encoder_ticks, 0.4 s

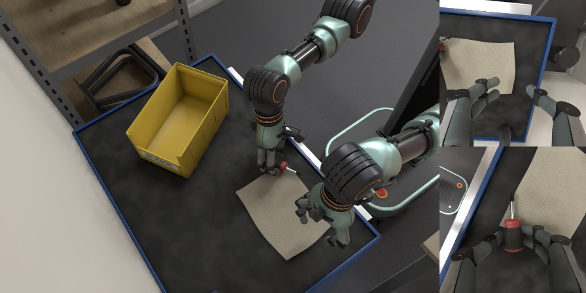R joints 61 -19 42 4 -97 -12, 668 12 23, 5 26 -96, 87 47 17, 26, tips 0 -22 144, 12 21 146, -12 22 146. L joints 70 -3 41 -1 -106 -86, 712 208 95, 9 0 -100, -3 100 0, 43, tips 0 31 145, 12 -30 146, -12 -30 146. Torso joints 735. Camera 961 331 878, -21 -44 -87, -83 56 -8
2739,1831,2530,2098,944,1909,26,0,-22,144,12,21,146,-12,22,146,2846,2013,2517,2031,844,1068,43,0,31,145,12,-30,146,-12,-30,146,735

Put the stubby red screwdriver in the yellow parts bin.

2742,1832,2542,2093,932,1907,31,0,-25,144,12,23,146,-12,25,146,2846,2013,2517,2031,843,1068,44,0,31,145,12,-30,146,-12,-30,146,735
